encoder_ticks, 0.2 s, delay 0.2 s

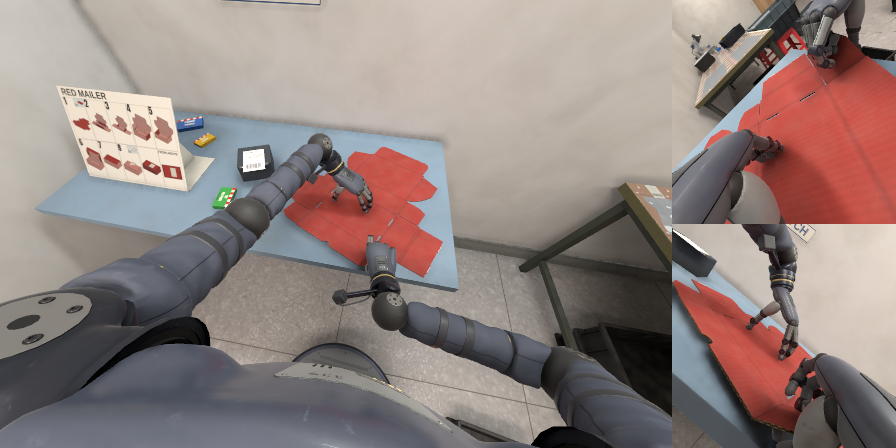R joints 30 29 -84 117 -31 -75 81, 434 -6 816, 46 10 -88, 86 19 48, 18, tips 17 24 107, 17 69 108, 6 43 75, -10 40 66, -21 39 60. L joints 54 9 -34 43 71 -85 -86, 614 89 815, 1 -3 -100, 16 99 -3, 96, tips 14 12 122, 21 -106 124, 4 -106 125, -13 -107 122, -28 -104 102. Torso joints 705. Base. Camera 118 17 1406, 56 14 -82, 24 -97 0
2386,2377,1090,3384,1690,1196,2972,18,17,24,107,17,69,108,6,43,75,-10,40,66,-21,39,60,2658,2154,1658,2540,2854,1077,1074,96,14,12,122,21,-106,124,4,-106,125,-13,-107,122,-28,-104,102,705,0,0,2048

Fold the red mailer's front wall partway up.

2394,2320,1111,3348,1726,1166,2951,15,19,26,105,17,69,108,6,43,74,-10,41,66,-21,39,60,2658,2149,1656,2521,2853,1082,1065,96,18,8,123,21,-106,124,3,-106,126,-13,-107,122,-28,-104,102,705,0,0,2048
